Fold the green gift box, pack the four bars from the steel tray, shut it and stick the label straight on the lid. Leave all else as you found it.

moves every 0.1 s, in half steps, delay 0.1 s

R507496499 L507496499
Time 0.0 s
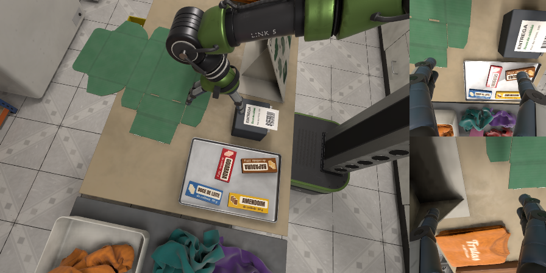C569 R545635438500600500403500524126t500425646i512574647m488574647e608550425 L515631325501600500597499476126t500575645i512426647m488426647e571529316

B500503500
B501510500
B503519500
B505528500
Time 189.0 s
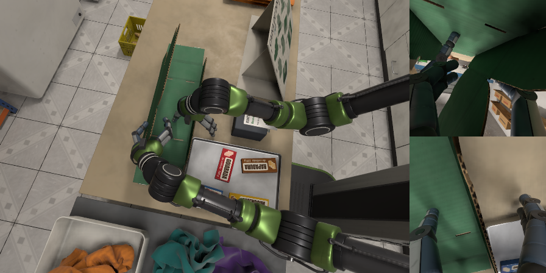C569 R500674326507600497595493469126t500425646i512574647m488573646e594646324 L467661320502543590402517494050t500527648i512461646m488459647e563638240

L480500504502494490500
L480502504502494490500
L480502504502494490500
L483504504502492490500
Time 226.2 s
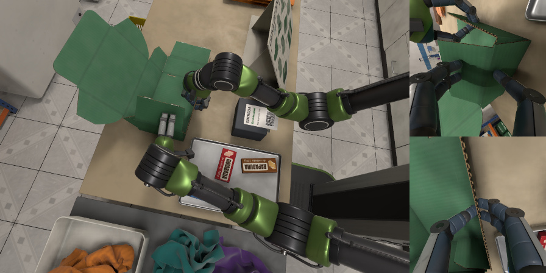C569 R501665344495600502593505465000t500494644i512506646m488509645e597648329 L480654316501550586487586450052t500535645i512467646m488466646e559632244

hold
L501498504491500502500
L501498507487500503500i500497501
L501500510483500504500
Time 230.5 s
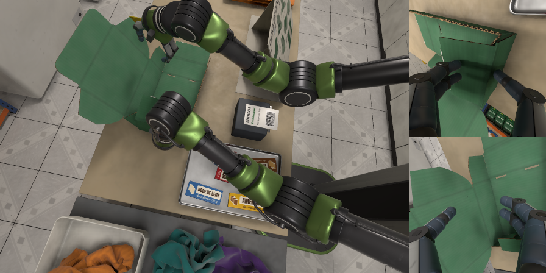C569 R467632375472593524583536457072t500455645i512544646m488544647e574625339 L480655320494581559478557420053t500535645i512465646m488466646e558624257

R432486559509504511500 Li500507500
R437498549508504509500
R440510544
R446514539505502506500
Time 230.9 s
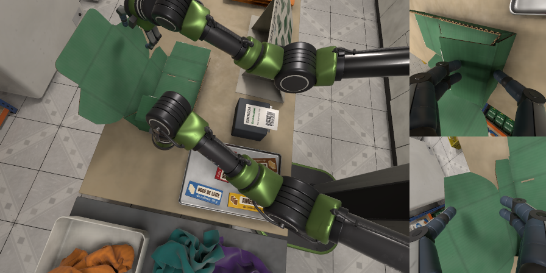C569 R454630386468590530580542457072t500455645i512544646m488544647e568612343 L480655320494581559478557420053t500535645i512465647m488466646e558624257

R465510527
R485504513
hold
R502498499
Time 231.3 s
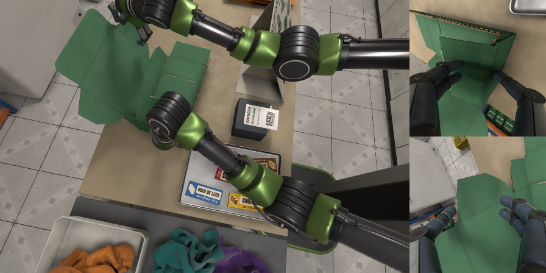C569 R448632391467589532579544457072t500455645i512544646m488544647e563602345 L480655320494580559478557421053t500535645i512465647m488466646e558624257

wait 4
R505500496
hold
hold
Li500508499
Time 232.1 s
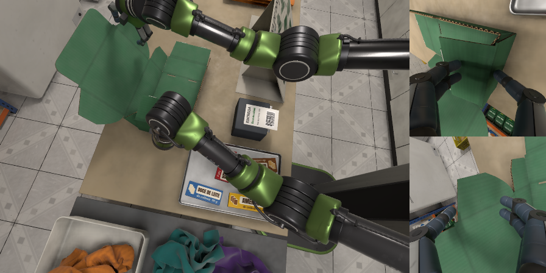C569 R448632390467589532579545457072t500455645i512544646m488544647e564603345 L480655320494580559478557420053t500535645i512465647m488466646e558624257

hold
hold
hold
R500514503
R495530507
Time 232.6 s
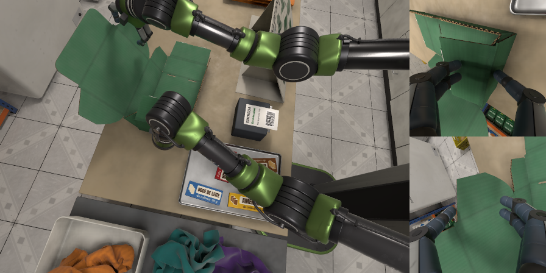C569 R448632390467589532579545457072t500455645i512544646m488544647e564603345 L480655320494580559478557421052t500535645i512466646m488466646e558624257

R494542508
R497544508 Li500507500
R511530504 L502506499
R524508498t500506500
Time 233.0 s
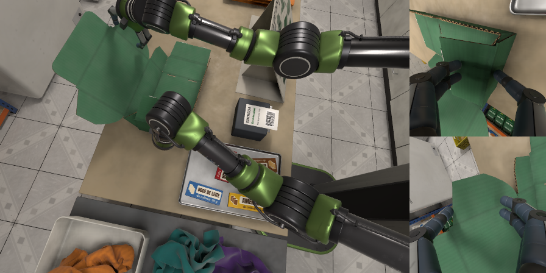C569 R446638392466588532578545458077t500450645i512544646m488544647e563600346 L480655320494581559478557420052t500535645i512467646m488466646e558624257

R535494491 Li500504500
R539490490t500510501 Li500503500
R543488489t500512501 Li500502500
R546488486t500513501 Li500501500
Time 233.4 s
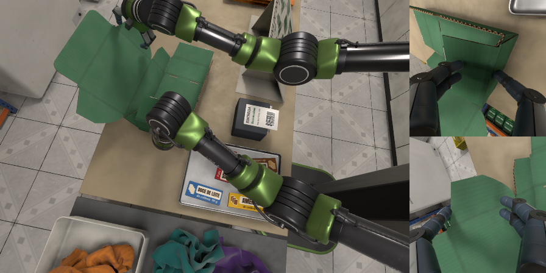C569 R450637392466588532578546458079t500448645i512544646m488544647e566608345 L480656320494581559478556420051t500536645i512469646m488466646e558624257

R547490484t500514500
R547494484500500497500t500515500 Li500499500
R551498482t500516500
R554500480500500497500t500517500 Li500498500
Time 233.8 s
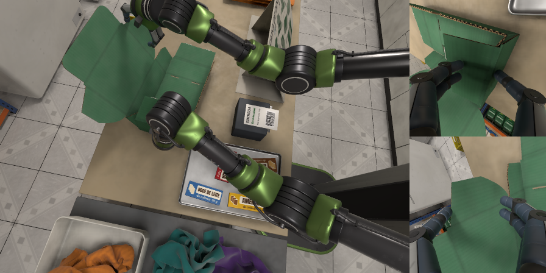C569 R457633390465588533577547458078t500449645i512544646m488544647e571618344 L480656320494581558478556420052t500536645i512469646m488466646e558624258

R557502480t500518500 Lt500499501i500498501
R558500482500498497500t500513500 Li500498501
R555488484t500497500 Li500498501
R557494483501500502500t500492500
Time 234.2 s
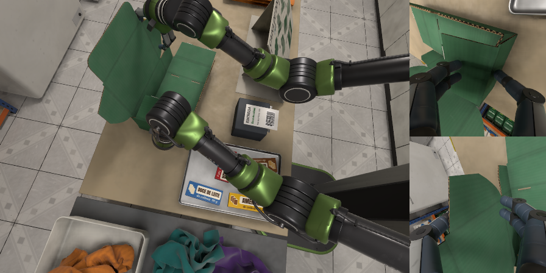C569 R467632387465588533578547458062t500464645i512544646m488544647e577627342 L480656320494581558478556420052t500535646i512466647m488466646e558624258

R555496484t500491500 Lt500500499
R551498485501500502500t500494500
R535498491t500496500
Rt500497500
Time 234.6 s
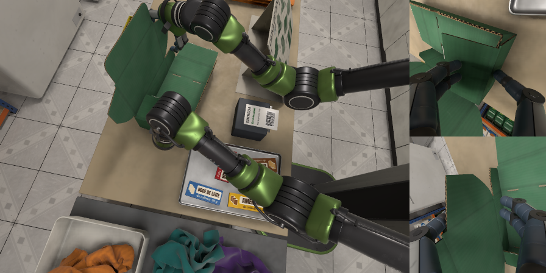C569 R476632384464587534577548459072t500455645i512544646m488544647e583634341 L480656320494581559478556420052t500535645i512466647m488466646e558624258

R506498498
hold
Rt500501500 Li500500499
hold
hold
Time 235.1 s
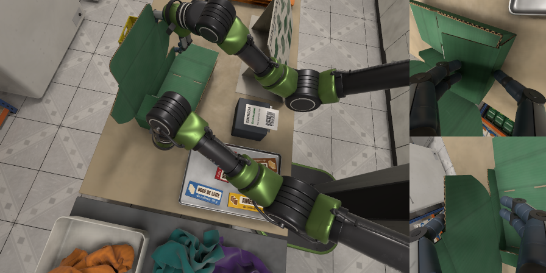C569 R478632384464587534577548459074t500453645i512544646m488544647e584636340 L480656320494581559478556420053t500535645i512465647m488466646e558624258

R502498499t500501500
R500498500t500502500
hold
hold
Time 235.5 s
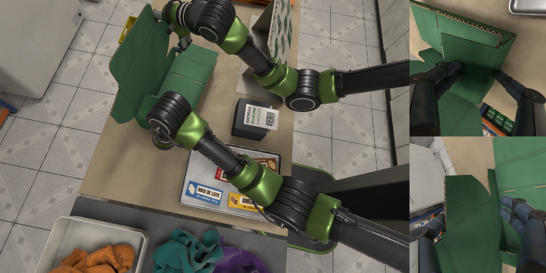C569 R478632384464587534577548459073t500454645i512544646m488544647e584636340 L480656320494581558478556420053t500535645i512465646m488466646e558624258

Li500501501
Rt500501500
hold
L503500500497500503500
L504500502493502504500
L505502503487504506500
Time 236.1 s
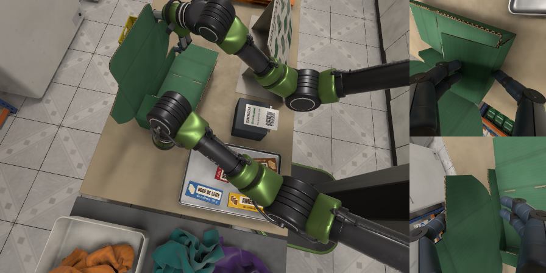C569 R478632384464587534577548459072t500455645i512544646m488544647e584635340 L480656320493581558478555420053t500535645i512465647m488466646e558624258

L507502505484506506500i500501500
L507504505484508506500
L505502506484508506500
L504502505484506506500i500501500
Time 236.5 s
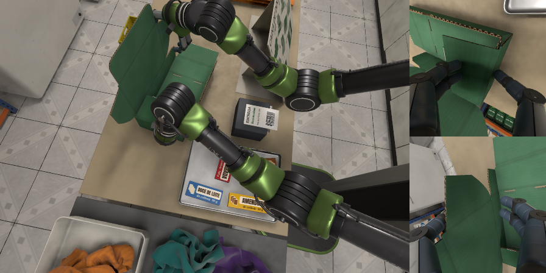C569 R478632384464587534577548459072t500455645i512544646m488544647e584635340 L481657321493586551473547416053t500535645i512465647m488466646e559623260

L505502503484506506500
L507504505482504507500
L505508503482504507500
L504508505482502507500
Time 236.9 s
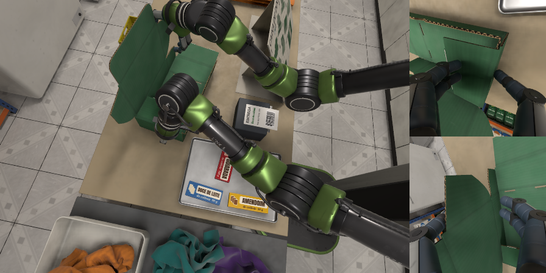C569 R478632384464587534577548459072t500455645i512544646m488544647e584635340 L481657321491590542469537413053t500536645i512466647m488466646e559621263

L504510505482500507500
L504510505482500507500
L503510503482500507500
L503512503484500506500t500499501
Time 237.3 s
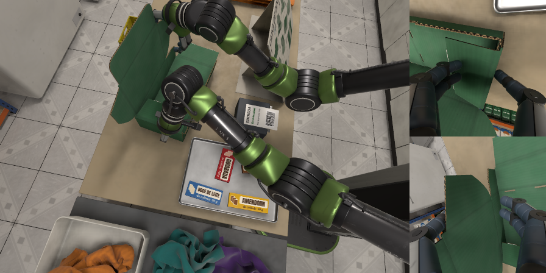C569 R478632384464587534577548459072t500455645i512544646m488544647e584635340 L481659322487594532467527409053t500536645i512466646m488466646e560619267

L501516502488500505500
L500518500493500504500
L502518499494500502500
L502512499495500504500i500500501
